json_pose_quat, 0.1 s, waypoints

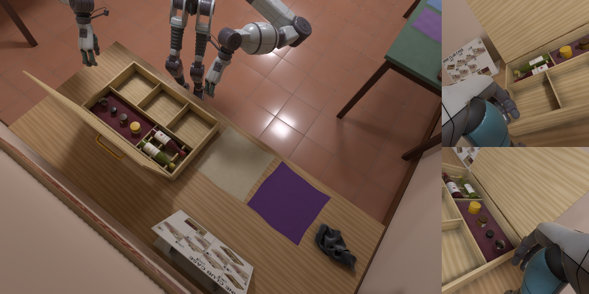R 569 -302 1025, 0 0 -100, 99 13 0, 46, tips 22 25 153, 30 90 154, 6 91 154. L 572 298 1024, -1 0 -100, -99 15 1, 45, tips 21 -25 153, 30 -91 155, 5 -91 154. Base. Camera 1392 441 2197, -41 -2 -91, -23 97 8
{"right": {"position": [0.569, -0.302, 1.025], "rotation": [0.002, 0.658, 0.753, 0.000], "gripper": 0.046, "thumb": [0.022, 0.025, 0.153], "index": [0.030, 0.090, 0.154], "middle": [0.006, 0.091, 0.154]}, "left": {"position": [0.572, 0.298, 1.024], "rotation": [0.002, 0.653, -0.757, -0.002], "gripper": 0.045, "thumb": [0.021, -0.025, 0.153], "index": [0.030, -0.091, 0.155], "middle": [0.005, -0.091, 0.154]}, "base": [0.000, 0.000, 0.000]}

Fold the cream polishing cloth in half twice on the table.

{"right": {"rotation": [0.000, 0.658, 0.753, 0.000], "middle": [0.006, 0.092, 0.154]}, "left": {"thumb": [0.022, -0.025, 0.154]}, "base": [0.001, 0.009, -0.005]}
